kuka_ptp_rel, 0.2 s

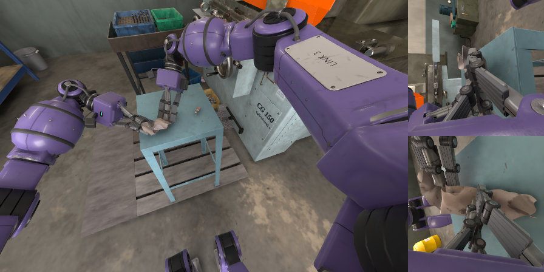R joints 120 47 -94 60 -38 88 -25, 616 -7 807, -55 40 -74, 62 -40 -68, 0. L joints 76 46 -23 74 -59 103 -151, 565 60 831, -53 -77 -37, -12 50 -86, 0. Torso joints 285. Camera 210 -24 1200, 55 -19 -81, -33 -95 0

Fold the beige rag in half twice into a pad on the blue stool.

R: PTP_REL {A1 -0.01, A2 -0.01, A3 0.00, A4 -0.05, A5 0.00, A6 0.02, A7 -0.03}
R: GRIP(0.1)
L: PTP_REL {A1 0.70, A2 -0.02, A3 -0.69, A4 -1.31, A5 2.07, A6 -0.33, A7 7.50}
